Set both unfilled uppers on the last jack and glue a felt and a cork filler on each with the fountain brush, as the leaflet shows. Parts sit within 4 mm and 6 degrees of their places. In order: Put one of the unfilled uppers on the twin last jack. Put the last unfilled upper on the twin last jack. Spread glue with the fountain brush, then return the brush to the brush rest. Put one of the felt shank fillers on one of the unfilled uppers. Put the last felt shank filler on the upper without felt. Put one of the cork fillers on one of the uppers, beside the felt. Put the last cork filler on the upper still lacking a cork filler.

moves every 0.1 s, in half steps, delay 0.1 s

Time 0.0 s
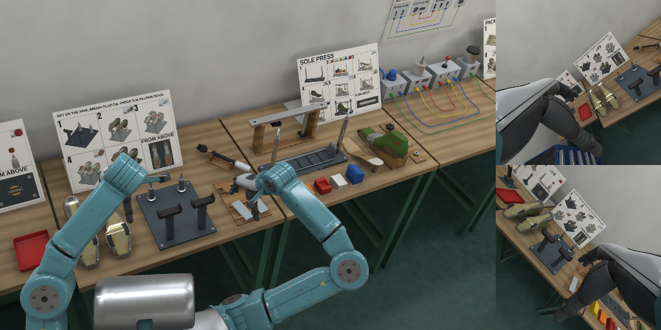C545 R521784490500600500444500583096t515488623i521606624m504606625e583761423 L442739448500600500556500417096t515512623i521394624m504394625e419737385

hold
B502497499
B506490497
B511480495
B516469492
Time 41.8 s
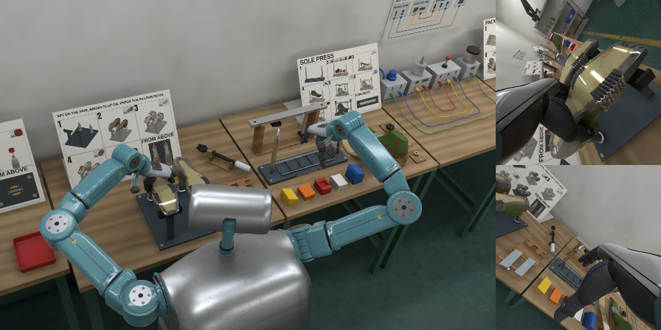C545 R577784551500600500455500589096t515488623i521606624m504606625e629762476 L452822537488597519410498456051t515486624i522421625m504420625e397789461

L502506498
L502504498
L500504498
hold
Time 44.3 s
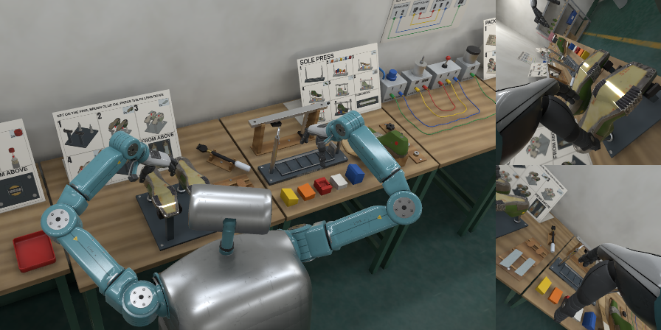C545 R577784551500600500455500589096t515488623i521606624m504606625e629762476 L451808536488597519410498456086t515504625i521403625m504403625e399782461

L468462481496490496500
L459464473494486494500
L453468469494484494500
L451472467494484494500
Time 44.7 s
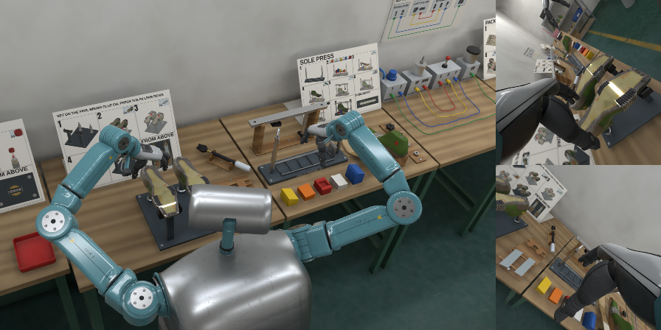C545 R577784551500600500455500589096t515488623i521606624m504606625e629762476 L445800532490598516414499449085t515503625i521403625m504403625e397779457

L451476467494486496500
L453480469494488496500
L455482471494488496500
L455484471494486496500
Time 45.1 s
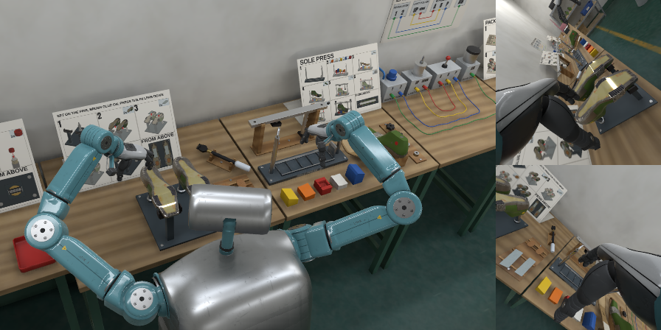C545 R577784551500600500455500589096t515488623i521606624m504606625e629762476 L435794525492599511420500440085t515503625i521403625m504403625e393778449

L457484469496488496500
L457484469496488496500
L455486471496488496500
L455488471494488496500
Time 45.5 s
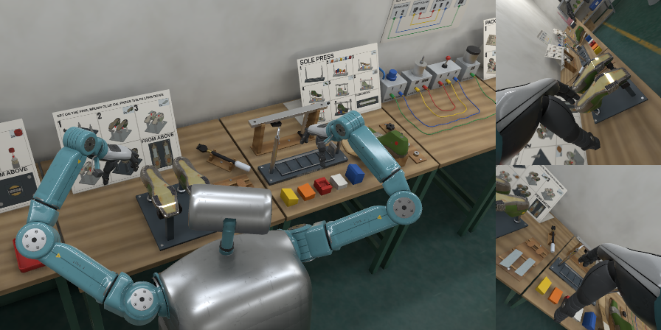C545 R577784551500600500455500589096t515488623i521606624m504606625e629762476 L425791519495600507426501433085t515503625i521403625m504403625e389778442

L457490471496490496500
L459492471496490496500
L461494475496490496500e493496472
L464496477496492498500
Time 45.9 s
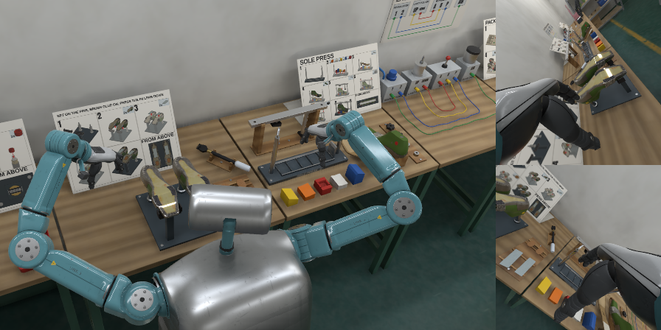C545 R577784551500600500455500589096t515488623i521606624m504606625e629762476 L416789512497600504431501427085t515503625i521403625m504403625e387778436

L468498479496492498500
L472498479496494498500
L474500481498494498500
L478500486498494498500
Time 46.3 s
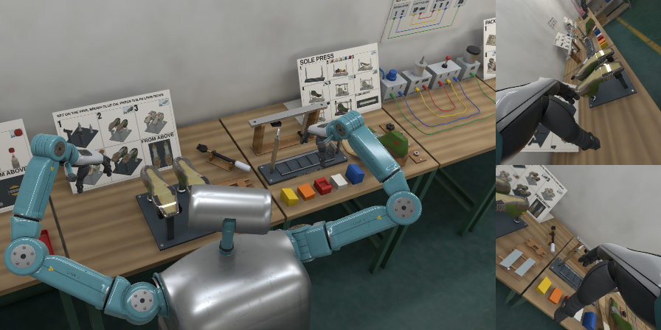C545 R577784551500600500455500589096t515488623i521606624m504606625e629762476 L409788507499600501436500423085t515503625i521403625m504403625e386778431

L488500492
hold
hold
L500500500
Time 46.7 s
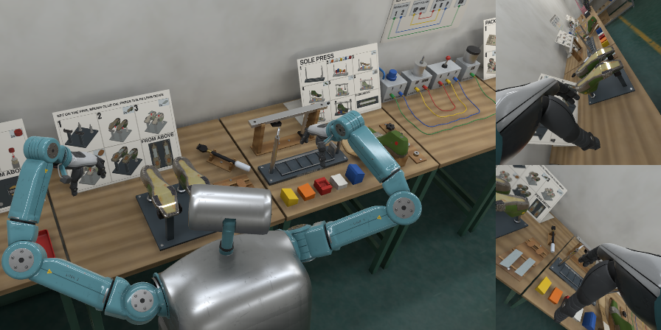C545 R577784551500600500455500589096t515488623i521606624m504606625e629762476 L406788505500600500438500422085t515503625i521403625m504403625e385779429

hold
hold
L500502502
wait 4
R502504500498502502500
R506512502496504506500e510518506
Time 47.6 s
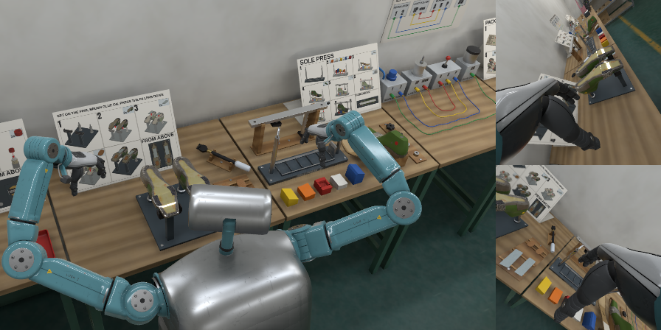C545 R577784551500600500455500589096t515488623i521606624m504606625e629762476 L406788505500600500438500422085t515503625i521403625m504403625e385779430

R510520504494506510500e518534514
R512528506490508514500e522546518 L500500500
R508536506488510516500e521556526
R500544508486510516500e519564536
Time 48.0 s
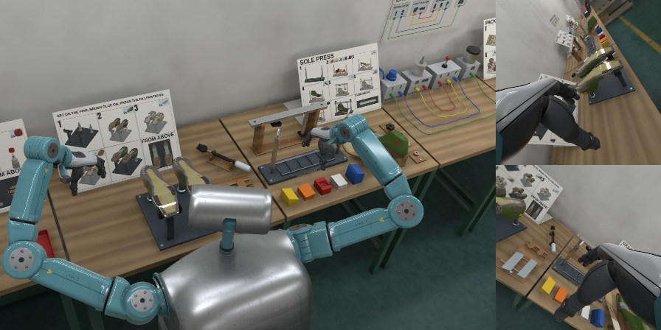C545 R579789551491599494460501592096t515488623i521606624m504606625e632768479 L406788505500600500438500422085t515503625i521403625m504403625e385779429

R488548512484510516500e515570546
R474548515482508516500e507572558
R460546515482506514500e495570568
R444542515484504508500e484564578
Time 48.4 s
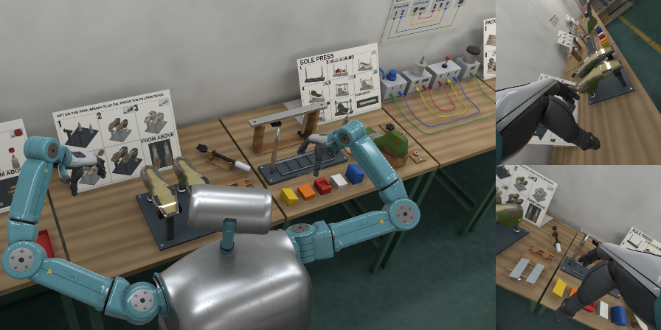C545 R574799553477596484465508593096t515488623i521606624m504606625e636783488 L406788505500600500438500422085t515503625i521403625m504403625e385779429

R430534513486502504500e472554589
R420522512488500500500
R412512510494498494500e448520591
R410502506500500488500e440502587
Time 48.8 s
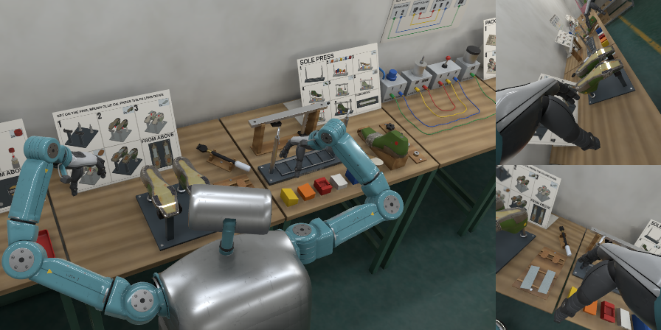C545 R559805556475593475466516593096t515488623i521606624m504606625e630795506 L406788505500600500438500422085t515503625i521403625m504403625e385779429

R412492502506502486500e436484577 Le500504500
R418484498510502484500e435470567
R426478497514504482500e435462557
R436472495518506484500e439454545
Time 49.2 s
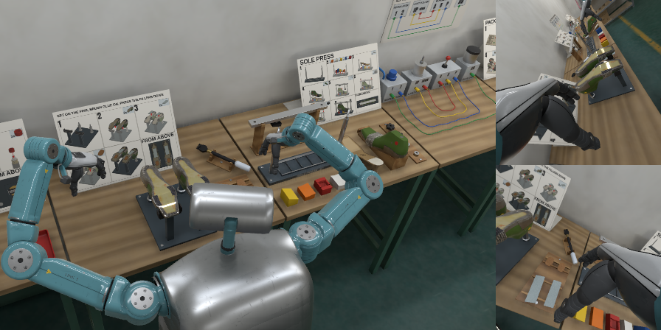C545 R541803557486597479469516594096t515488623i521606624m504606625e617792524 L406789506500600499438500422085t515503625i521403625m504403625e385779429

R446470491520508486500e445450531
R456474493520508486500e450452523 Le500500498
R466476495518506488500e460458513
R476482496514506492500
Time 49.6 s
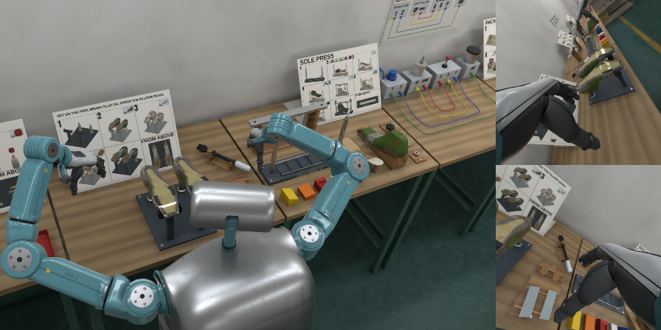C545 R530797556497600494476506597096t515488623i521606624m504606625e604782531 L406788505500600500438500422085t515503625i521403625m504403625e385778429

R484486496510504496500
R492496498
R496496502502500498500
R500498500
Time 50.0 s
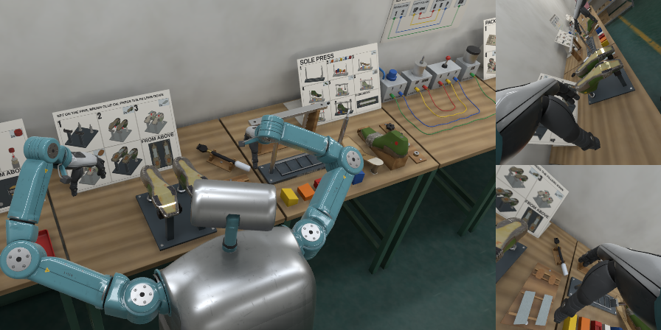C545 R527795556500600499479501598096t515488623i521606624m504606625e599778534 L406788506500600500438500422085t515503625i521403625m504403625e385777428

hold
hold
R496502508500504500500t500503501i500497501m500496500 Le498510506
R492502516500510500500t500509501i500491501m500491500e486500506
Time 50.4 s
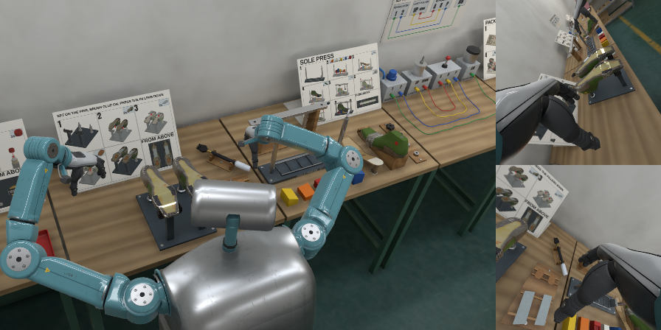C545 R527794556500600500479500598096t515488623i521606624m504606625e599778534 L406788505500600500438500422085t515503625i521403625m504403625e385777428

R489504526500514500500t500512501i500489501m500488500e488486502 Le500504502
R487502528502514502500t500512500i500488500m500488500
R485510530500516500500t500511500i500489500m500488500
R483512536500518500500t500512500i500489500m500488500
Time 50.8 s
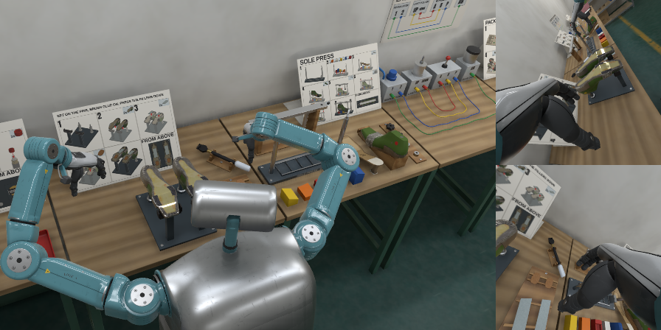C545 R525795561500600500489500599074t515502624i521591626m504592625e595777535 L406788505500600500438500422085t515503625i521403625m504403625e385778429

R483514538500520500500t500512500i500489500m500488500
R483516538502520500500t500505500i500499500m500499500
R479520542502520500500t501513498i500493499m500497499
R479522544500520500500t500502500i500497500m500497500
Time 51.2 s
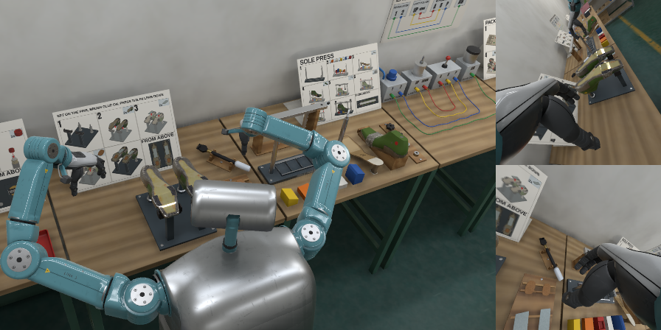C545 R521799570500600500504500600053t515513624i521582626m504582625e589777538 L406788505500600500438500422085t515503625i521403625m504403625e385778429

R479524544500520500500t500505500i500495500m500496500
R481526544502520500500t500513498i500489499m500492499
R481530544502520500500t500498500i500501500m500499500e476468498
R479532544502518500500i500504500
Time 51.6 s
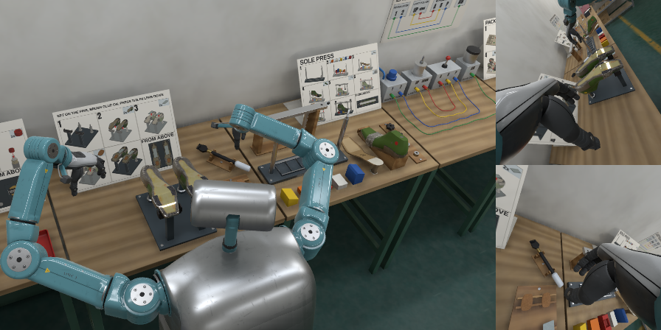C545 R516804580501600499519501598034t516525623i521572625m504575625e581779540 L406788505500600500438500422085t515503625i521403625m504403625e385778429

R481530544502516502500
R479534546500516502500
R481536544500514500500
R483536540502512500500
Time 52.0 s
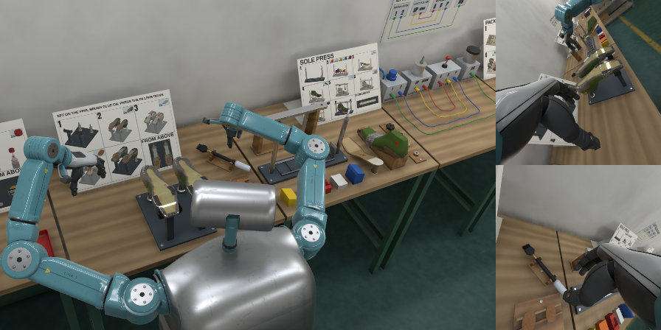C545 R512811590500600499531501595046t515516624i521578625m504577625e573776541 L406788505500600500438500422085t515503625i521403625m504403625e385778429

R485538538502512500500
R489540538502512500500
R487544536502510500500
R485546530500508500500
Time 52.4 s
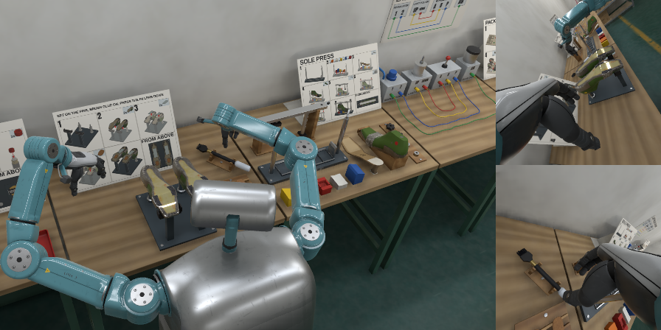C545 R509820598500600500539500592047t515516624i521578625m504577625e565780542 L406788505500600500438500422085t515503625i521403625m504403625e385778429

R485546528500506502500
R487546526502506502500
R490542524502506500500
R492538522
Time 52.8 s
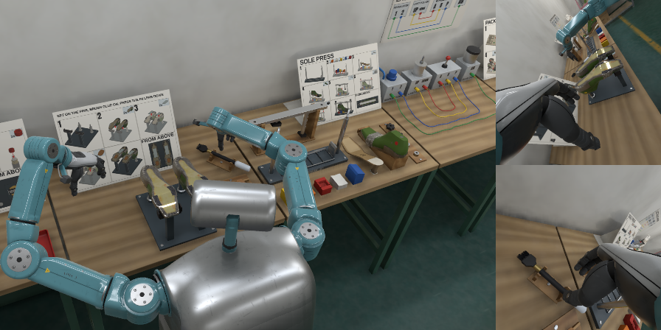C545 R506830604500600499544501590047t515516624i521578625m504577625e558786542 L406788505500600500438500422085t515503625i521403625m504403625e385778429

R492534520500504500500
R492526516
R496516508
R498504502502500500500
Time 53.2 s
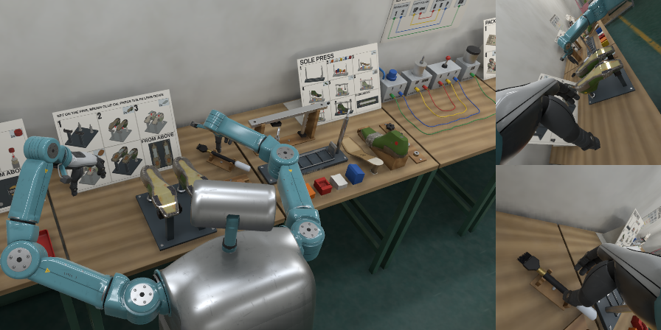C545 R505836608500600499546501589047t515516624i521578625m504577625e553789542 L406788505500600500438500422085t515503625i521403625m504403625e385778429

hold
hold
hold
R502514500t500501500i500499500e506516506 Le498510506
R502528500t500507500i500496500m500498500
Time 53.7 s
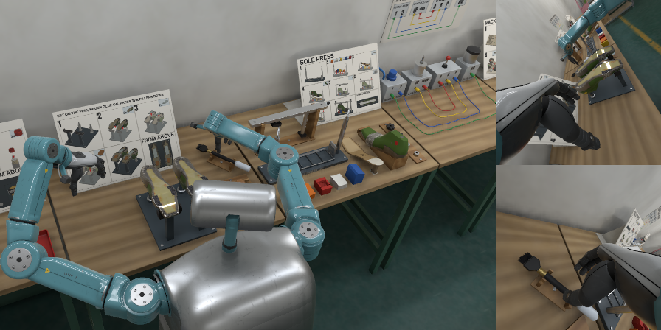C545 R504837608500600500546500589047t515516624i521578625m504577625e552790542 L406788505500600500438500422085t515503625i521403625m504403625e385778429

R500534500t500503500i500498500
R498524500t500504500i500497500
R500526498t501512498i500492499m500495499
R500528500t500501500i500499500m500499500
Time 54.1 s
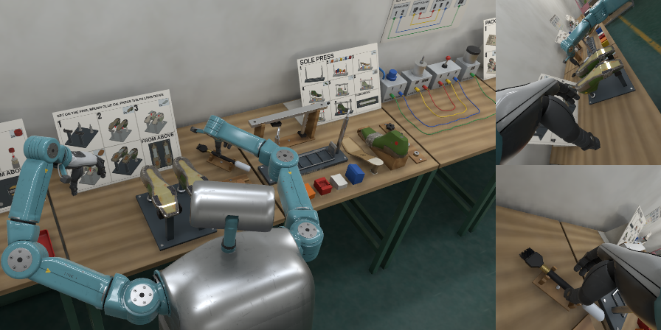C545 R505842608500600500546500589040t515520624i521575625m504576625e553794543 L406788505500600500438500422085t515503625i521403625m504403625e385780430

R500526500t499496500
R502522498t499493501m500501501
R502518498500502500500
R500516500
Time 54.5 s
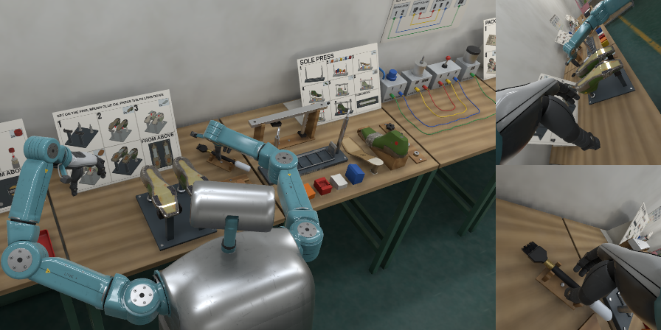C545 R505848608500600500546500589038t515521624i521574625m504574625e553797543 L406788505500600500438500422085t515503625i521403625m504403625e385780430

R500512500
R500508500
R500504500
hold
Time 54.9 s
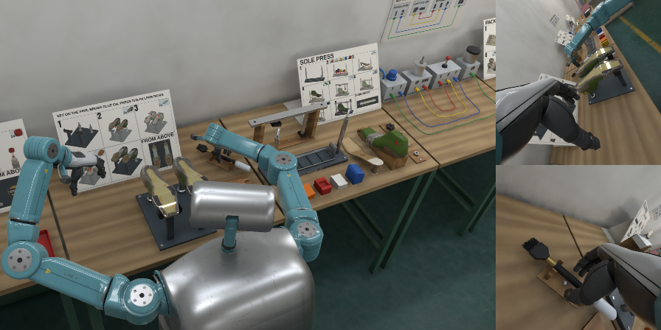C545 R505851608500600500547500588039t515520624i521574625m504574626e553798543 L406788505500600500438500422085t515503625i521403625m504403625e385780430

hold
Rt500504500i500498500m500497500
Rt500506500i500495500m500494500
hold
Rt500504500i500495500m500494500
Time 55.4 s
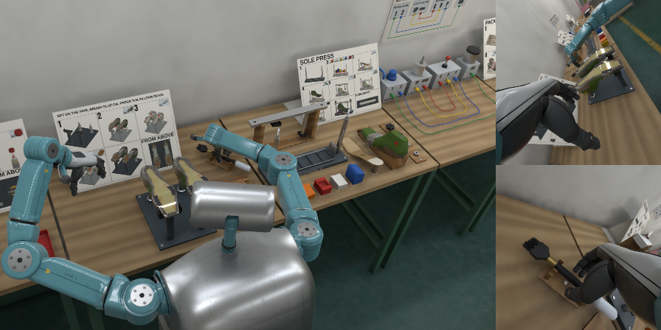C545 R505851608500600500547500588031t515524624i521571625m504570626e553798543 L406788505500600500438500422085t515503625i521403625m504403625e385780430

Rt500504500i500495500m500494500
Rt500504500i500495500m500494500
Rt500504500i500495500m500494500
Rt500504500i500495500m500494500
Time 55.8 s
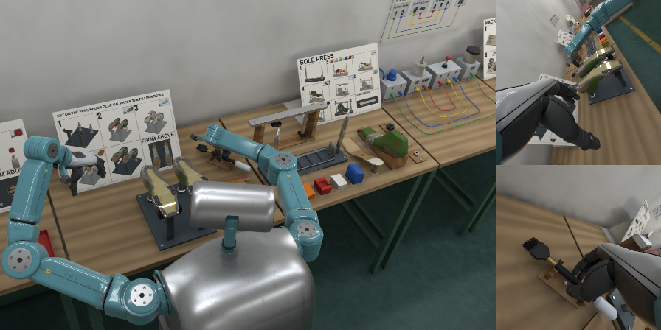C545 R505851608500600500547500588020t515529624i521565625m504563626e553798543 L406788505500600500438500422085t515503625i521403625m504403625e385780430

Rt500504500i500495500m500494500
Rt500504500i500495500m500494499
Rt500505500i500495500m500499499
Rt500499500i500495500m500500499
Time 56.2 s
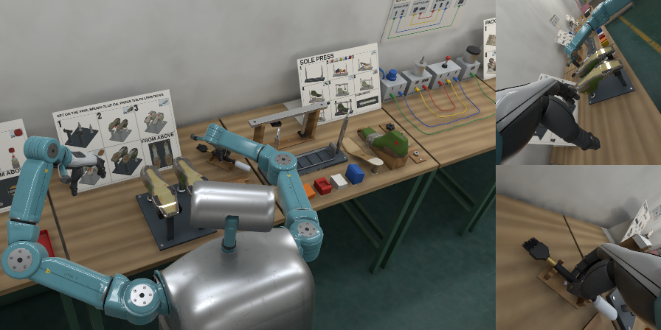C545 R505851608500600500547500588012t515532625i521559626m504558626e553798543 L406788505500600500438500422085t515503625i521403625m504403625e385780430

Rt501510497i500494498m500494498
Rt502521492i499488494m500490496
Rt503529488i499482492m501488495
Ri499483492
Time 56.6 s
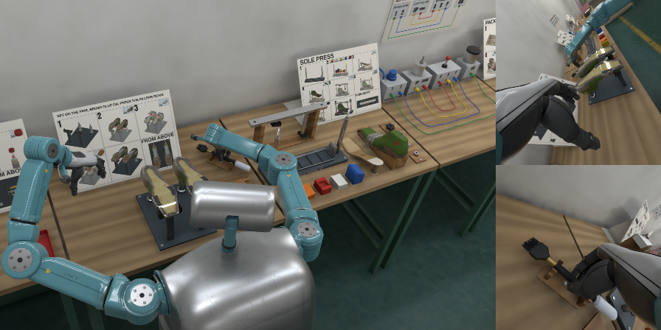C545 R505851608500600500547500588009t515534624i521558625m504558626e553798543 L406788506500600500438500422085t515503625i521403625m504403625e385780430

Rm501488494
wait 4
R498500498
hold
hold
R498488498e506502508 Le498510506
R498476498
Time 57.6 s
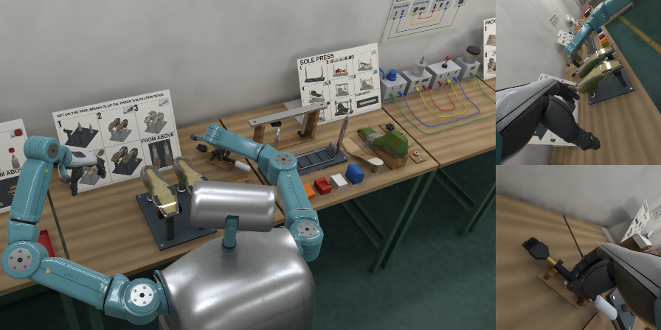C545 R505851608500600500547500588008t516534624i522558625m505558626e553798543 L406788506500600500438500422085t515503625i521403625m504403625e385780430

R498468498
R498460498
R500464496
R500466500
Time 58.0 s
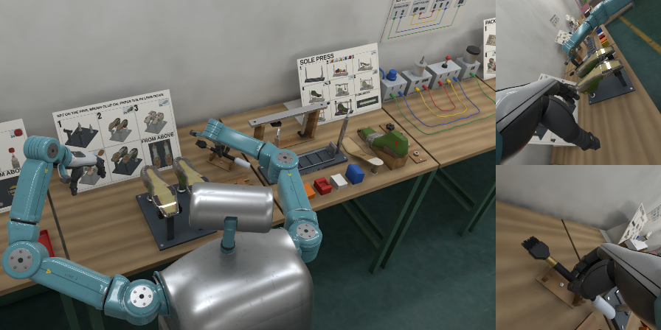C545 R504844607500600500547500588008t516534624i522557625m505558626e554796544 L406788505500600500438500422085t515503625i521403625m504403625e385781431

R500464500
R500458498
R498456496500498500500
R498458494498496500500
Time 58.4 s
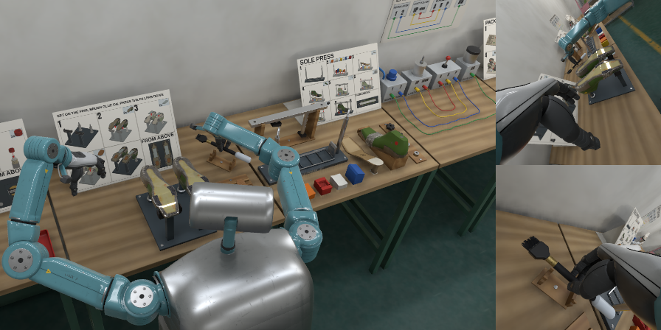C545 R504836607500600500547500588008t516534624i522557625m505558626e553793543 L406788505500600500438500422085t515503625i521403625m504403625e385781431

R496456492498494500500
R496458490498492500500
R498474494
hold
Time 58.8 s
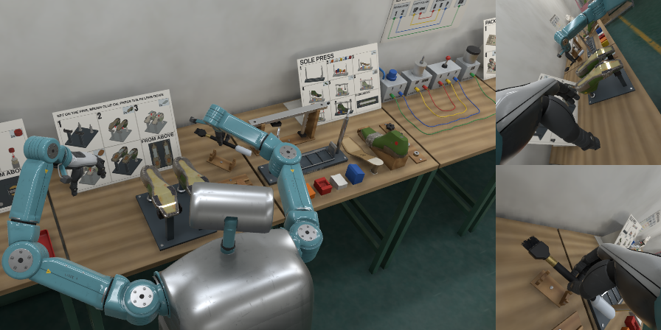C545 R503827606500600499543501590008t516534624i522557625m505558626e554788543 L406788505500600500438500422085t515503625i521403625m504403625e385781431

R500500500
hold
R500496498e502508504 Le498510506
R498480492500494498500
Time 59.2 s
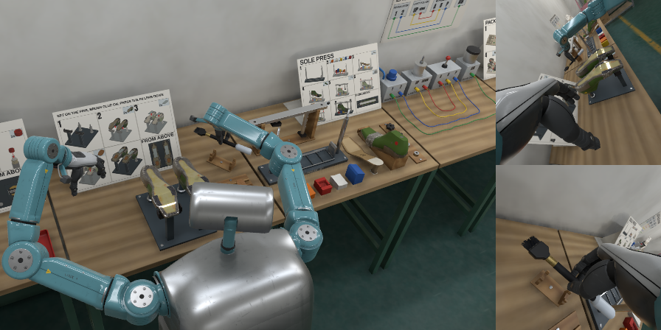C545 R503826605500600499542501591008t516534624i522557625m505558626e554788543 L406788505500600500438500422085t515503625i521403625m504403625e385781431

R496464488498488498500t504527488
R496448482498486500500
R496450478496484498500
R492454480496480498500
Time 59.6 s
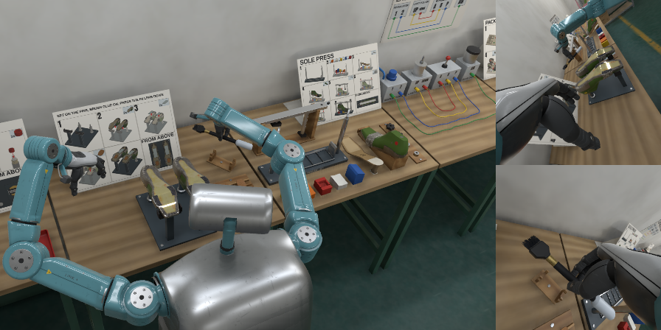C545 R503818602501600498535502594008t516534624i522557625m505558626e556786543 L406788505500600500438500422085t515503625i521403625m504403625e385782432

R490458480496478498500
R492458476496478498500
R492460476496476498500
R492466478496476496500
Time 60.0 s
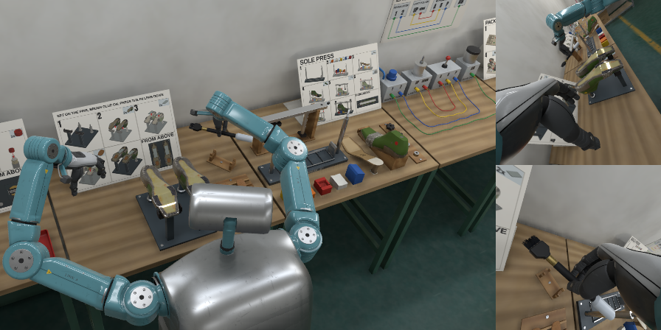C545 R501809597503600495519504598008t516534624i522557625m505558626e557782543 L406788505500600500438500422085t515503625i521403625m504403625e385782432

R492470478496474496500
R492468478496472496500e508478496
R492468478496472494500 Le500500500
R494472478498472492500
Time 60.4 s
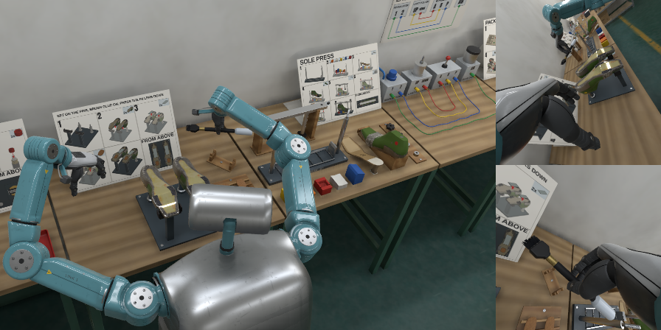C545 R499802592507600493499507600008t516534624i522557625m505558626e558778542 L406788505500600500438500422085t515503625i521403625m504403625e385783432

R494470476498472494500
R494476476498472494500
R490478480498472492500
R490478478498470490500
